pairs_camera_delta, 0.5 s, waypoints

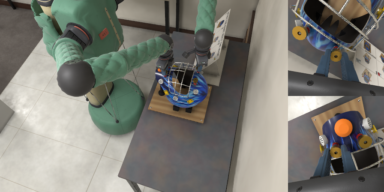R 114 -132 1290, 10 52 85, 45 -78 43, 22. L 292 -153 1280, 9 52 85, -6 -85 53, 22. Base. Camera 2044, -10 -52 -85

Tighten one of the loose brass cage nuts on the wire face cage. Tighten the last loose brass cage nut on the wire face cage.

R: position x=+0 y=+1 z=+0 rotation rx=+5.9 ry=+31.0 rz=+50.8 grip=-22 | L: position x=+1 y=+0 z=+0 rotation rx=+5.2 ry=+31.1 rz=+50.0 grip=-22 | base forward=+0 left=+0 turn_left=+0.0
